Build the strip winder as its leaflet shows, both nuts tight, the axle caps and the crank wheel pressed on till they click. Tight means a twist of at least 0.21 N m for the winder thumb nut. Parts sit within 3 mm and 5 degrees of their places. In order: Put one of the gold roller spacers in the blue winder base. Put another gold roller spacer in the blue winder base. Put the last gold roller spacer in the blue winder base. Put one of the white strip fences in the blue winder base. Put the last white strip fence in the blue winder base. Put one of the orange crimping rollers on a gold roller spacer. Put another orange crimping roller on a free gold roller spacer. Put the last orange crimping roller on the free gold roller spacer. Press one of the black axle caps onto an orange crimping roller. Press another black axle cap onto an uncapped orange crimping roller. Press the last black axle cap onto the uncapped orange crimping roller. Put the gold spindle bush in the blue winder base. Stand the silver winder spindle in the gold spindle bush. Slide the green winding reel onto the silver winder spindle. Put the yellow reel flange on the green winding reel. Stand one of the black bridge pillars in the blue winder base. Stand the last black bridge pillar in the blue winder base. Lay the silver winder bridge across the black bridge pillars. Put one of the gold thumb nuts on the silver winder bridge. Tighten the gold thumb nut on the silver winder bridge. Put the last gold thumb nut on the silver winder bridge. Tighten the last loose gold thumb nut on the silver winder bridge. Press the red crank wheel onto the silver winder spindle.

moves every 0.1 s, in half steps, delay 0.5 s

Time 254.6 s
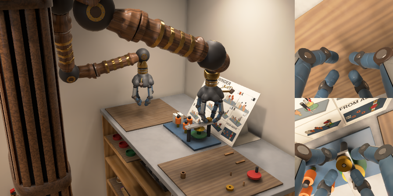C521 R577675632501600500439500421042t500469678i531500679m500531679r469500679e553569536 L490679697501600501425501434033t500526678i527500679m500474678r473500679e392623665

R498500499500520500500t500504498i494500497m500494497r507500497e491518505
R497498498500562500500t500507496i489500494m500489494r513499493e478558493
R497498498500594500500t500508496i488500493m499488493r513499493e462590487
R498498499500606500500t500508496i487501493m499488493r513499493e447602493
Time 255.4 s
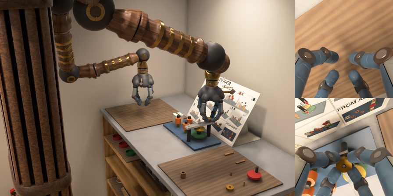C521 R577676633500600500424500435025t500478678i522499678m501522678r478501678e553570536 L490679697501600501425501434033t500526678i527500679m500474678r473500679e392623665

R500498497498600499500t500512494i481501490m499482490r519499489
R500498497498600499500t500512493i481501489m499481489r520499488
R500498497498598499500
R500498497500598500500t500512494r519498489
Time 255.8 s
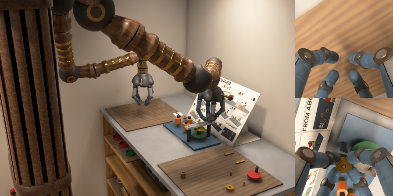C521 R578676632499600500400499509024t500478677i521499677m501521677r478501678e542590534 L490679697501600501425501434033t500526678i527500679m500474678r473500679e392623665

R500498497500600500500e484510513
R498496496500600500500i480502488
R498496496498598499500
R498498496498598499500i481502489m498482490
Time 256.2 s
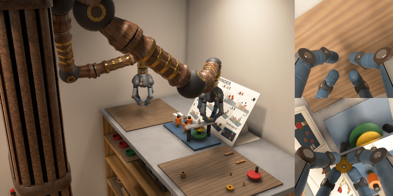C521 R578676632500600500434500575023t500479677i521499677m501521677r479501677e537596535 L490679697501600501425501434033t500526678i527500679m500474678r473500679e392623665

R498498496500598500500
R498498496501598498500t500511494i482501490m498483491r518498490e484508513
R498498496501600498500
R498496496500600500500
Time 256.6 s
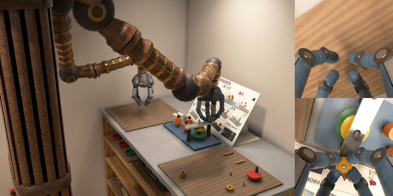C521 R578676631500600500504500600023t500479677i521500677m501522677r479501677e532600537 L490679697501600501425501434033t500526678i527500679m500474678r473500679e392623665

R500498497500598500500t500510494i483501490m499484491r517499490
R500498497498598499500
R498496496498598499500e488502516
R498496496500598500500t500511494i481502490m499483491r518499490
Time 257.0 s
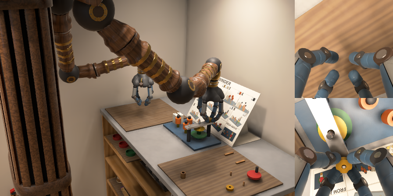C521 R577676631500600500572500570023t500479677i521500677m500522677r479500677e528603539 L490679697501600501425501434033t500526678i527500679m500474678r473500679e392623665

R498496496500600500500t500512493i480502489m498482490r519499489
R498496496500600500500
R498496496500598497500
R498496496500598497500
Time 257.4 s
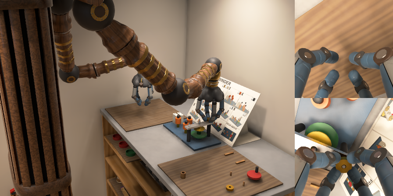C521 R577676631499600499600501501024t500479677i521500677m501522677r478500677e523606542 L490679697501600501425501434033t500526678i527500679m500474678r473500679e392623665

R498496496500598500500e490500515
R498496496500598500500
R498496496498594499500
R498496496498562499500
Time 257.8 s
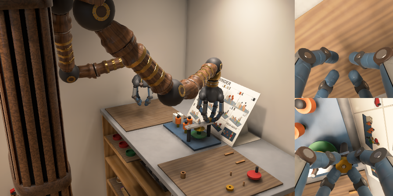C521 R577676632499600500573501432023t500478677i521500677m500521677r479500677e519608545 L490679697501600501425501434033t500526678i527500679m500474678r473500679e392623665

hold
hold
Rt500513493i480501488m500482490r520500489
Rt500511494i483501491m500486492r517500491
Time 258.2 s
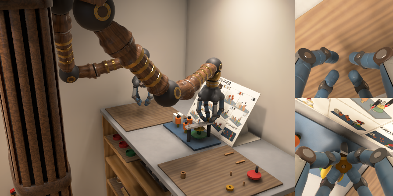C521 R577676632499600500507500400023t500478677i521500677m500521677r478500677e515609547 L490679697501600501425501434033t500526678i527500679m500474678r473500679e392623665

Rt500504498i494500497m500494497r507500497
R498494496t500499500i501500500m500501500r499500500
Rt500499500i501500500m500501500
Rt500499500i501500500m500502500r499500500
R498494496t500499499i502500499m500502499r498500499
R498494499500496500500t500496499i505501499m500505500r495500499
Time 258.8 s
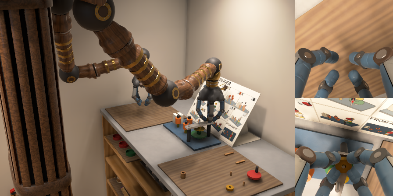C521 R577676632500600500489500401024t500478677i521500677m500521677r478500678e514610549 L490679697501600501425501434033t500526678i527500679m500474678r473500679e392623665

R498494499502462501500t500494500i506501500m500506501r494500500
R498494499502422501500i506500502m500506502e520490491
R500494497501404498500t500497502i504500502
R501494496500402500500t500499501m500503501r498500501
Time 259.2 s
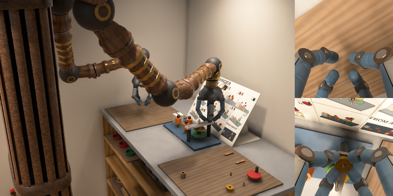C521 R577676632500600500489500401028t500475678i523499678m500523677r476500678e514610549 L490679697501600501425501434033t500526678i527500679m500474678r473500679e392623665

R498494496502402501500
R498496496502402501500i501500500e526484490
R498498496500402500500
R500498497500402500500
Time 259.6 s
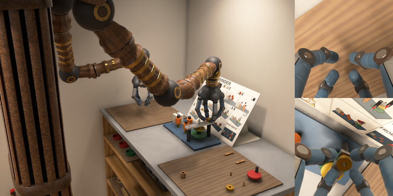C521 R577675632500600500528500404040t500469678i529500678m500529678r470500678e515609547 L490679697501600501425501434033t500526678i527500679m500474678r473500679e392623665

R498498499502402501500
R501496498502402501500
R500498497499400502500
R499500494499400502500e529480492
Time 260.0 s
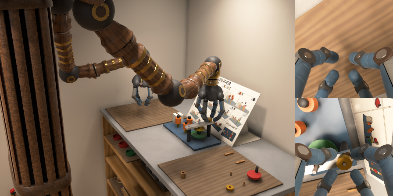C521 R577674631500600500586500449043t500469679i531500679m500531679r469500678e519608544 L490679697501600501425501434033t500526678i527500679m500474678r473500679e392623665

R498498496502402501500
R500496497502402501500
R500496497500402500500
R500498497500402500500
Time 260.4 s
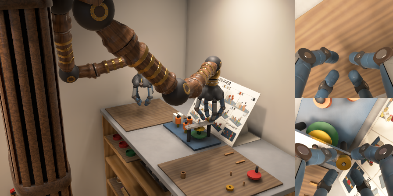C521 R577674631500600500597500522043t500469679i531500679m500531679r469500678e523606542 L490679697501600501425501434033t500526678i527500679m500474678r473500679e392623665

R498498496502402501500e525476494
R500498497502402501500
R500496497500402500500
R498498496500402500500
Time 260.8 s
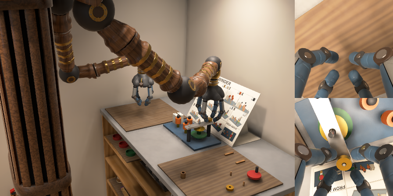C521 R577674631500600499555500583043t500469679i531500679m500531679r469500679e528603539 L490679697501600501425501434033t500526678i527500679m500474678r473500679e392623665

R500496497500402500500
R498498496500400500500e524474499
R500496497502400501500
R498498496502402501500
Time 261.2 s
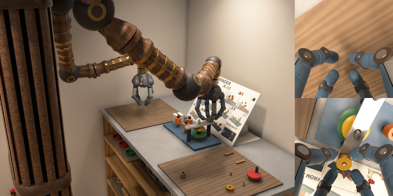C521 R578674631500600500483500599043t500469679i531500679m500531679r469500679e533599537 L490679697501600501425501434033t500526678i527500679m500474678r473500679e392623665

R498500496500402500500
R498500496500402500500
R500500497500402500500e521472506
R498500499502402501500e535452505
